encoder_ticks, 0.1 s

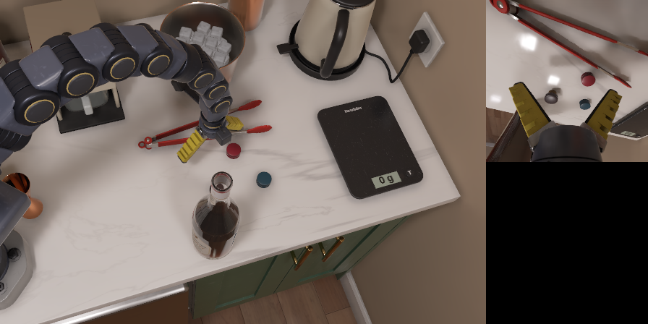R joints -53 20 -5 20 7 14 84, 247 400 980, 0 0 -100, 46 89 0, 88. Camera 444 -55 1933, -11 42 -90, 89 45 10
1440,2274,1992,2272,2129,2206,3001,88

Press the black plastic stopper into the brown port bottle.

1441,2279,1991,2270,2130,2203,3002,88
